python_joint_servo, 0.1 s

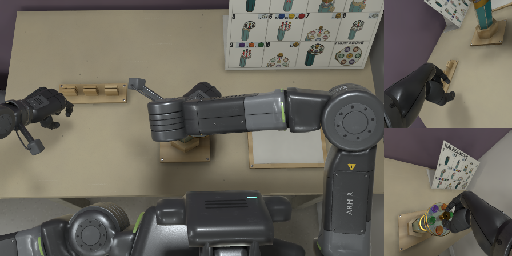R joints 129 -10 -96 100 -87 99 -48, 352 112 231, 0 0 -100, 90 -44 0, 10, tips 13 29 125, 17 63 125, 7 45 70, -10 41 62, -22 41 56. L joints 109 121 -97 126 100 -63 -24, 278 453 128, 0 1 -100, -90 44 1, 13, tips 15 -27 125, 15 -67 125, 7 -44 74, -10 -40 66, -21 -39 60. Torso joints 229. Base. Camera 39 51 1091, 30 7 -95, 25 -97 1
right.servo_j([2.251, -0.174, -1.668, 1.751, -1.512, 1.734, -0.836])
right.gripper.move(0.010)
right.move_thumb(0.013, 0.029, 0.125)
right.move_index(0.017, 0.063, 0.125)
right.move_middle(0.007, 0.045, 0.070)
right.move_ring(-0.010, 0.041, 0.062)
right.move_little(-0.022, 0.041, 0.056)
left.servo_j([1.903, 2.115, -1.694, 2.198, 1.753, -1.104, -0.417])
left.gripper.move(0.013)
left.move_thumb(0.015, -0.027, 0.125)
left.move_index(0.015, -0.067, 0.125)
left.move_middle(0.007, -0.044, 0.074)
left.move_ring(-0.010, -0.040, 0.066)
left.move_little(-0.021, -0.039, 0.060)
torso.move(0.229)
base.move(0.000, 0.000, 0.000)

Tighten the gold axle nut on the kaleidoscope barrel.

right.servo_j([2.251, -0.175, -1.667, 1.750, -1.511, 1.735, -0.836])
right.move_thumb(0.016, 0.027, 0.124)
right.move_index(0.015, 0.066, 0.125)
right.move_middle(0.007, 0.045, 0.069)
right.move_little(-0.021, 0.041, 0.055)
left.move_index(0.015, -0.066, 0.125)
